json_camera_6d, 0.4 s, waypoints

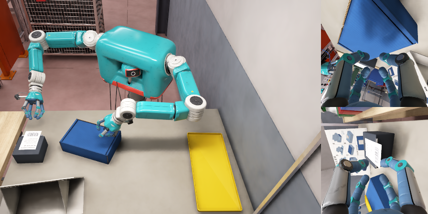R -648 48 1231, 5 96 -29, 63 19 76, 34, tips 0 -24 123, 24 0 124, 0 24 123, -24 0 123. L -270 116 1143, -63 50 59, 72 66 21, 30, tips 0 22 123, 22 0 123, 0 -22 123, -21 0 123. Base. Camera 1061, 7 -71 -70
{"right": {"position": [-0.648, 0.048, 1.231], "rotation": [-0.777, 0.221, 0.589, 0.627, 0.191, 0.755], "gripper": 0.034, "thumb": [0.000, -0.024, 0.123], "index": [0.024, 0.000, 0.124], "middle": [0.000, 0.024, 0.123], "ring": [-0.024, 0.000, 0.123]}, "left": {"position": [-0.270, 0.116, 1.143], "rotation": [0.285, -0.557, 0.780, 0.722, 0.660, 0.207], "gripper": 0.030, "thumb": [0.000, 0.022, 0.123], "index": [0.022, 0.000, 0.123], "middle": [0.000, -0.022, 0.123], "ring": [-0.021, 0.000, 0.123]}, "base": [0.000, 0.000, 0.000]}

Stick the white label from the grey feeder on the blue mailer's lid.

{"right": {"position": [-0.646, 0.081, 1.238], "rotation": [-0.768, 0.317, 0.556, 0.637, 0.293, 0.713], "gripper": 0.016, "thumb": [0.000, -0.013, 0.120], "index": [0.009, 0.000, 0.119], "middle": [0.000, 0.010, 0.119], "ring": [-0.010, 0.000, 0.119]}, "left": {"position": [-0.272, 0.116, 1.142], "rotation": [0.290, -0.554, 0.781, 0.719, 0.665, 0.204], "gripper": 0.030, "thumb": [0.000, 0.022, 0.123], "index": [0.022, 0.000, 0.124], "middle": [0.000, -0.022, 0.124], "ring": [-0.021, 0.000, 0.123]}, "base": [0.000, 0.000, -0.001]}
